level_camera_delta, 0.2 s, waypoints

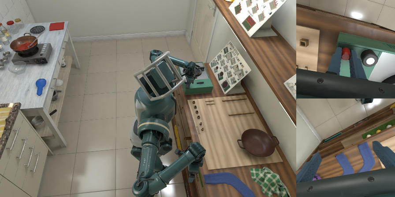R 209 1094 459, 0 100 0, 16 0 99, 110. L 318 1288 1271, 0 100 0, -10 0 99, 18. Base. Camera 1390, -1 75 66, 100 1 0

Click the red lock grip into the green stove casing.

R500500500 L500499500500500500499 B500500500
